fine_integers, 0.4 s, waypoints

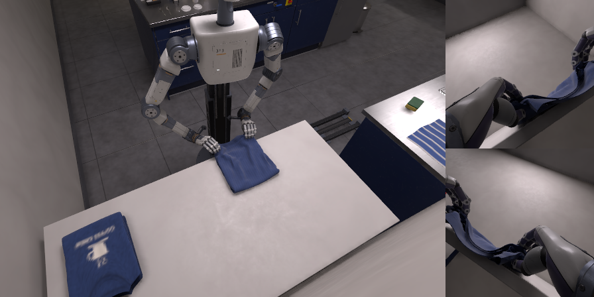R 284 -108 38, 76 52 -38, 31 22 93, 17, tips 16 31 124, 21 64 125, 4 62 126, -12 62 122, -28 64 109. L 244 88 39, 91 -16 -37, -37 6 -93, 10, tips 16 -39 121, 21 -62 124, 4 -66 124, -13 -64 122, -28 -65 109. Base. Camera 1082 -290 1183, -57 15 -81, 26 97 0
28445,-10777,3810,10464,19888,13327,1705,1552,3074,12450,2073,6373,12530,420,6184,12551,-1245,6214,12163,-2788,6397,10922,24378,8772,3939,-13748,16350,-11046,1003,1579,-3859,12124,2082,-6158,12401,442,-6566,12442,-1254,-6353,12176,-2798,-6542,10941,0,0,0

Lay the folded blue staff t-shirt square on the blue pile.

28531,-10842,3476,10461,19883,13327,294,1565,4178,12167,2071,5714,12393,420,5663,12408,-1245,5467,12163,-2790,5797,10922,24405,8832,3567,-13750,16351,-11039,0,1626,-4441,12008,2089,-5638,12324,442,-6184,12387,-1255,-5969,12181,-2752,-6135,10939,-8,-8,3
